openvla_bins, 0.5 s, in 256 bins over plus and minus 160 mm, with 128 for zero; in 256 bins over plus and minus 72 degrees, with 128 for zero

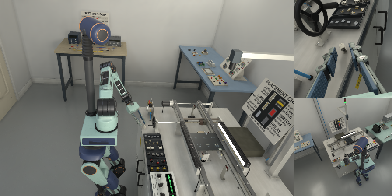R -42 205 1656, 54 81 -24, -78 38 -49, 32. Base. Camera 1066, 9 -84 -53

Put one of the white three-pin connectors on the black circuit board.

135 144 129 115 120 127 59 128 128 128
